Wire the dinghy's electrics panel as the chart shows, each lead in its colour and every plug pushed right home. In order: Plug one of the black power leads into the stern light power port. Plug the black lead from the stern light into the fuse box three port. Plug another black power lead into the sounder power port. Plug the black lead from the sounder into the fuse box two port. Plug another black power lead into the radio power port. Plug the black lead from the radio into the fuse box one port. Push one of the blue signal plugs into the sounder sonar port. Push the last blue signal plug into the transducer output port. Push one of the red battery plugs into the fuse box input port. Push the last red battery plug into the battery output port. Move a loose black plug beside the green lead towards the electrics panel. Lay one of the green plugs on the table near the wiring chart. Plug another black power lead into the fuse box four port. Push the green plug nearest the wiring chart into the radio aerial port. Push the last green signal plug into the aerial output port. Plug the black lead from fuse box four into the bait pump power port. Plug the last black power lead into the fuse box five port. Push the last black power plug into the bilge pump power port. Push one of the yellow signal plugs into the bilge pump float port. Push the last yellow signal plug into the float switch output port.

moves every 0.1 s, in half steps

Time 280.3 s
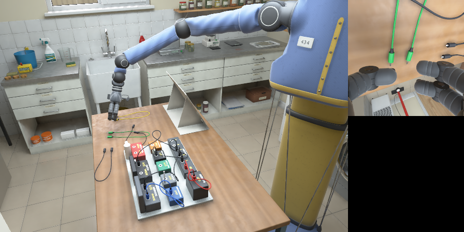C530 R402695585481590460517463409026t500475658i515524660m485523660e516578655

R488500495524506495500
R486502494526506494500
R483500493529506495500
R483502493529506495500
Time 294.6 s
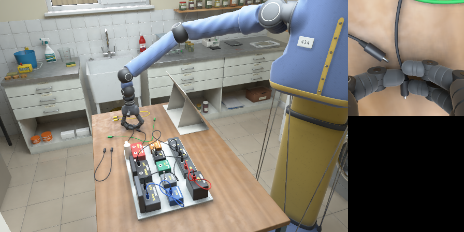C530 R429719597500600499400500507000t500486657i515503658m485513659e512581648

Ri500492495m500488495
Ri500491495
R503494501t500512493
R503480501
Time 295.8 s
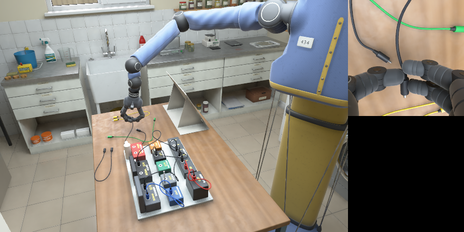C530 R430698587476597505403476500000t500486658i515504660m485513660e515565656

R533440404510486557500t500509495i500494496m500491496
R544438403502492555500t500510494i500492495m500490495
R559440407491498549500t500511493m500488494
R573444417476502538500t500513492i500490494
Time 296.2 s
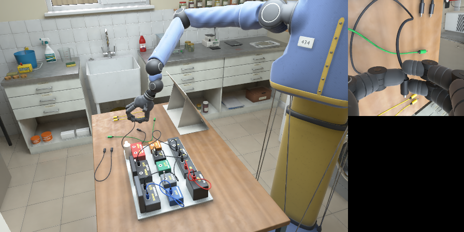C530 R438684566440580505420440494000t500486658i515503660m485513660e516563658

R588448426465504528500m500487494
R586454440462506518500
R581462447461504512500t500514492
R573468453461502508500i500490494
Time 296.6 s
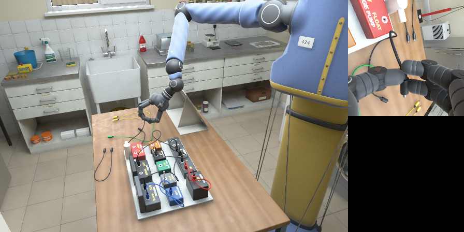C530 R456674551428568489431429514000t500486658i515503659m485512660e519554662

R565472459463502507500
R558476463465502506500m500487493
R554478465467502505500
R553482467467504505500
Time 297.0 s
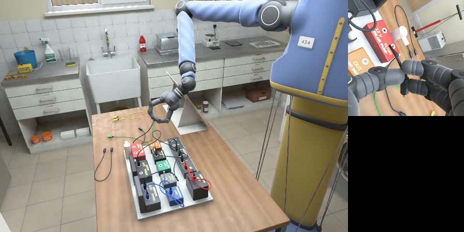C530 R469669542425561475434433534000t500487659i515503660m485512660e520552663

R548490470465506506500
R544496472465506506500
R545498474466506508500
R549504472460508509500
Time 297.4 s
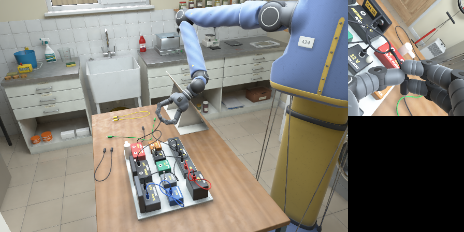C530 R479667535422552464438443553000t500487659i515503660m485512660e520566662

R551516468448512508500e514638478
R555526466441516507500
R554534465435516508500
R550544471434516506500
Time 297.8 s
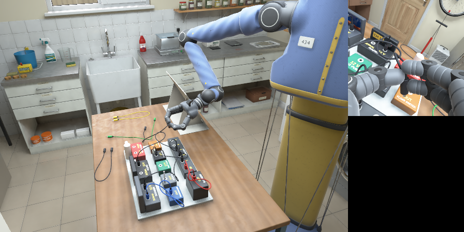C530 R490672528417532454446471579000t500487659i515503660m485512660e525598657

R536544487441518507500e569644482
R523550502451520509500e590638494
R509554518463520511500e599618503
R502556521474518511500e596596504
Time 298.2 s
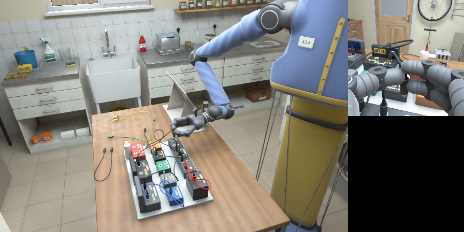C530 R494682528410512458458501591000t500487659i515503660m485512660e542626655

R501550515487510506500e574564506
R501540506e550536507
R501522502
R503504501500500500500
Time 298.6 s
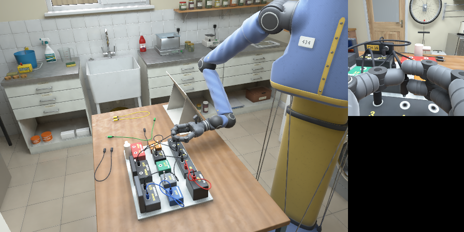C530 R494691530408507462462505592000t500487659i515503660m485512660e554636655

Rt500510494i500492496m500490496
Rt500507496i500495497m500493497
hold
hold
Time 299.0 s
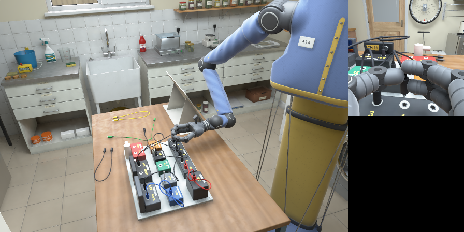C530 R494691530408507462462505592000t500486659i515503660m485512661e554636656

hold
hold
hold
hold
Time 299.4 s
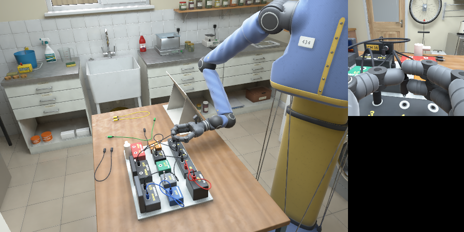C530 R494691530408507462462505592000t500486659i515503660m485512661e554636656

hold
R507506501499500503500e514508502
R508516503498500505500e528518502
R505516502500500504500e526516503
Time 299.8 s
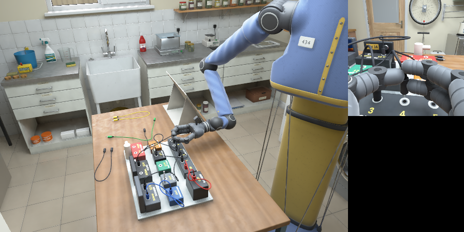C530 R494693530408505462462505592000t500486659i515503660m485512661e557639656

R502512499e522512505
R500510500e519508506
R500508500e517504507
R502508499501500497500e517502507
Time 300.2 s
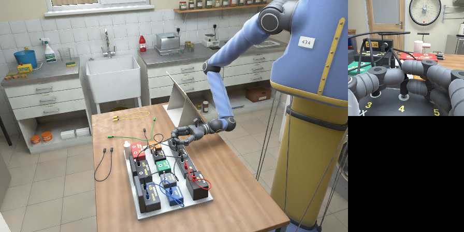C530 R494696530408504462462504592000t500486659i515503661m485512660e562641656

R503510501t500509495i500494496m500492497e517502507
R503514501503500496500t500510494i500493495m500491496e517504507
R503516501t500512493i500492494m500489495e517504507
Rt500513492i500491494e512502505
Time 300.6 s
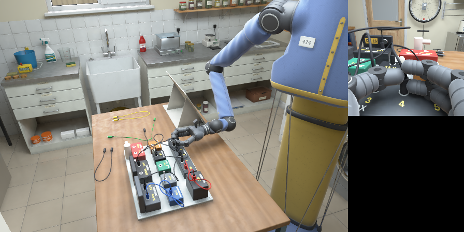C530 R494697531408507462462504593000t500486659i515503660m485512660e567643658

Rt500514491i500490493m500488494
Rt500515490i500489493m500487493
hold
Rt500515491
R502504499t500510493i500496495m500492495e507500505
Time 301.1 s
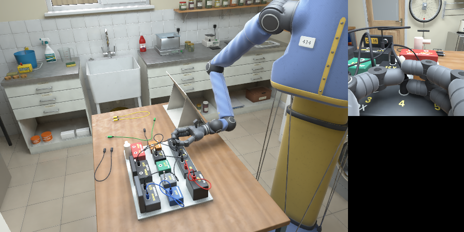C530 R494697531408507462462505592000t500486659i515502660m485512660e567643658

R503500501t500500498i500508499m500501498e513500509
Rt500494499i500516500m500507500e510498506
R505498502500500500500t500493500i500516501m500508500
R517486507t500493501m500508501e521496516
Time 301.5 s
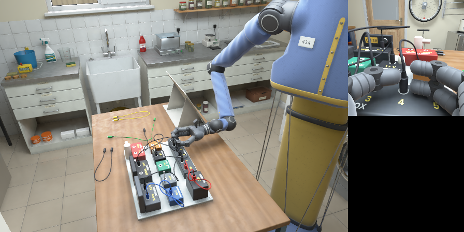C530 R495697531408507462462505593015t500480659i515517660m485518660e569643659

R529470510t500496500i500505500m500503500e543494528
R538454515t500499500i500501500e560494535
R536442514503500501500t500501500e561488539
R517436507515496499500e516466537
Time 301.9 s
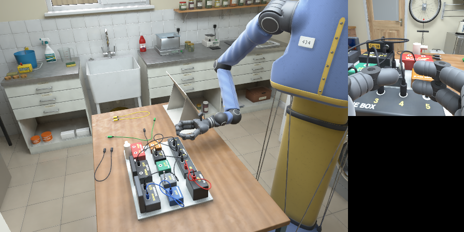C530 R502687534408509462462502593019t500479659i515520660m485520660e581642666

R490432498530494497500e465444533
R454432489546488493500e445430534
R430436481558482492500e441420534
R430442481558478492500e428408531
